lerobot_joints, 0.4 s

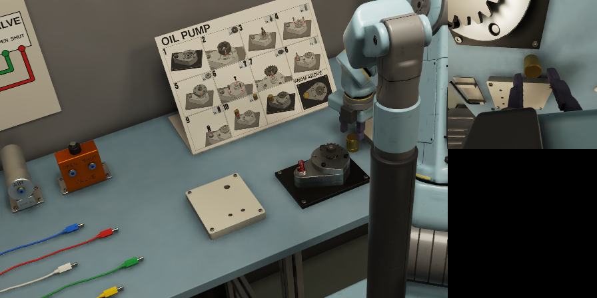R joints 43 29 34 117 -37 47 -111, 478 -127 54, 0 0 -100, 96 26 0, 38. Torso joints 437. Camera -518 540 972, 75 -25 -61, -40 -91 -12
{"j1.pos": 42.8, "j2.pos": 28.9, "j3.pos": 33.6, "j4.pos": 117.1, "j5.pos": -36.6, "j6.pos": 47.1, "j7.pos": -111.4, "grip.pos": 52, "t1.pos": 436.9}

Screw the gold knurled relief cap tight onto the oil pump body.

{"j1.pos": 41.9, "j2.pos": 30.3, "j3.pos": 32.5, "j4.pos": 117.9, "j5.pos": -37.4, "j6.pos": 44.7, "j7.pos": -109.4, "grip.pos": 52, "t1.pos": 436.9}
